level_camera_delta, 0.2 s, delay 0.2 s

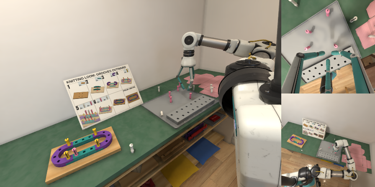R 260 366 765, -1 100 -1, 90 0 -43, 27, tips 0 -20 199, 17 10 199, -17 10 199. Base. Camera 1271, -5 44 90, 99 11 0

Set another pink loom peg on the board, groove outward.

R535531525501498499499t500500500i500500500m500500500 B500500500
